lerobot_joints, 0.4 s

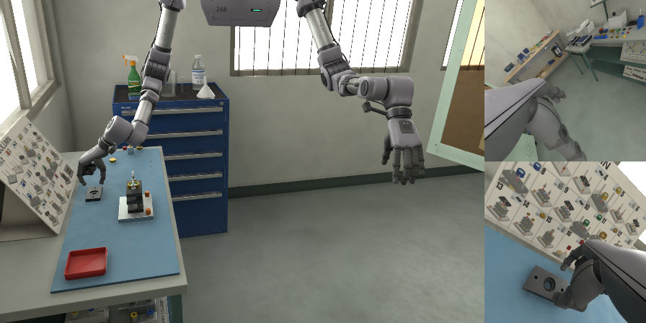R joints -10 17 68 -26 -58 101, 302 -515 60, 1 -2 -100, 11 -99 2, 26, tips 15 18 124, 23 75 126, 5 44 74, -11 40 66, -27 38 59. L joints 21 21 78 22 -63 -5, 592 425 269, 0 0 -100, -100 0 0, 96, tips 15 12 123, 26 -105 124, 5 -106 125, -16 -106 122, -40 -102 103. Torso joints 777. Base. Camera 1528 0 703, -91 2 -41, 0 100 3
{"right_j1.pos": -10.2, "right_j2.pos": 16.6, "right_j3.pos": 67.9, "right_j4.pos": -25.7, "right_j5.pos": -57.8, "right_j6.pos": 101.2, "right_grip.pos": 27, "right_thumb_x.pos": 14.9, "right_thumb_y.pos": 17.9, "right_thumb_z.pos": 124.3, "right_index_x.pos": 23.0, "right_index_y.pos": 74.7, "right_index_z.pos": 125.8, "right_middle_x.pos": 5.0, "right_middle_y.pos": 43.5, "right_middle_z.pos": 74.2, "right_ring_x.pos": -11.3, "right_ring_y.pos": 40.1, "right_ring_z.pos": 65.9, "right_little_x.pos": -27.0, "right_little_y.pos": 37.5, "right_little_z.pos": 59.5, "left_j1.pos": 21.2, "left_j2.pos": 20.7, "left_j3.pos": 78.3, "left_j4.pos": 22.4, "left_j5.pos": -63.3, "left_j6.pos": -4.6, "left_grip.pos": 100, "left_thumb_x.pos": 15.0, "left_thumb_y.pos": 12.0, "left_thumb_z.pos": 123.1, "left_index_x.pos": 25.9, "left_index_y.pos": -105.4, "left_index_z.pos": 124.4, "left_middle_x.pos": 5.0, "left_middle_y.pos": -106.2, "left_middle_z.pos": 125.3, "left_ring_x.pos": -16.1, "left_ring_y.pos": -106.3, "left_ring_z.pos": 121.7, "left_little_x.pos": -39.7, "left_little_y.pos": -102.0, "left_little_z.pos": 103.2, "t1.pos": 777.3, "forward.pos": 0.0, "left.pos": 0.0, "turn_left.pos": 0.0}

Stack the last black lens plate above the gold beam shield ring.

{"right_j1.pos": -5.9, "right_j2.pos": 15.1, "right_j3.pos": 57.9, "right_j4.pos": -29.1, "right_j5.pos": -52.7, "right_j6.pos": 104.4, "right_grip.pos": 45, "right_thumb_x.pos": 14.9, "right_thumb_y.pos": 6.8, "right_thumb_z.pos": 124.3, "right_index_x.pos": 24.2, "right_index_y.pos": 86.0, "right_index_z.pos": 125.8, "right_middle_x.pos": 5.0, "right_middle_y.pos": 43.5, "right_middle_z.pos": 74.3, "right_ring_x.pos": -11.5, "right_ring_y.pos": 40.4, "right_ring_z.pos": 65.7, "right_little_x.pos": -27.3, "right_little_y.pos": 37.5, "right_little_z.pos": 59.1, "left_j1.pos": 21.2, "left_j2.pos": 20.7, "left_j3.pos": 78.3, "left_j4.pos": 22.4, "left_j5.pos": -63.3, "left_j6.pos": -4.6, "left_grip.pos": 100, "left_thumb_x.pos": 15.0, "left_thumb_y.pos": 11.9, "left_thumb_z.pos": 123.1, "left_index_x.pos": 25.9, "left_index_y.pos": -105.4, "left_index_z.pos": 124.4, "left_middle_x.pos": 5.0, "left_middle_y.pos": -106.2, "left_middle_z.pos": 125.3, "left_ring_x.pos": -16.1, "left_ring_y.pos": -106.3, "left_ring_z.pos": 121.7, "left_little_x.pos": -39.7, "left_little_y.pos": -102.0, "left_little_z.pos": 103.2, "t1.pos": 777.3, "forward.pos": 0.2, "left.pos": 0.0, "turn_left.pos": 0.0}
